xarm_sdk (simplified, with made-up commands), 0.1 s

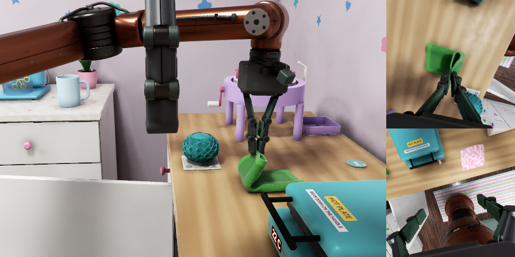R 509 26 1042, 0 0 -100, 0 -100 0, 138. L 724 448 844, -3 -1 -100, -100 -3 3, 4. Camera 504 -363 1145, 9 95 -30, 100 -9 1
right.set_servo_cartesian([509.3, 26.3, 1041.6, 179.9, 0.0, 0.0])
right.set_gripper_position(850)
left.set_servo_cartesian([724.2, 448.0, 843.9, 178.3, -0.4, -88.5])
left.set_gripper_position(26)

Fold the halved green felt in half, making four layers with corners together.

right.set_servo_cartesian([509.9, 25.8, 1041.2, 180.0, 0.0, 0.0])
left.set_servo_cartesian([756.7, 448.2, 831.8, 174.5, 0.0, -88.5])
left.set_gripper_position(0)
